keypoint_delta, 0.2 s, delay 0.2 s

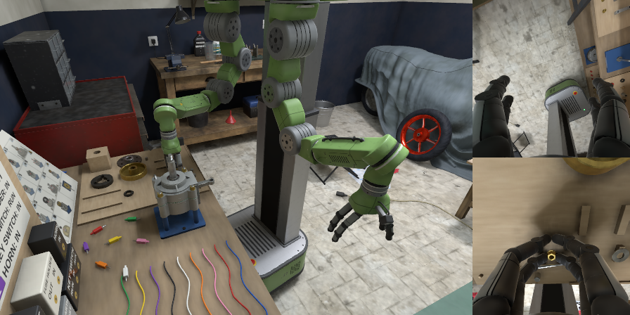R -261 621 927, 0 100 0, -40 0 92, 0, tips 19 -7 147, 18 9 147, -18 14 147, -18 -14 147. L 340 575 536, 0 100 0, -100 0 -3, 126, tips 18 74 147, 18 -74 147, -18 -74 147, -18 74 147. Base. Camera 645, 0 52 85, 100 1 0

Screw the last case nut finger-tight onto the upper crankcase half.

R500496500501499496497499504t500508496i500488494m500487494r500513494 L500500500500500500500500500 B500500500
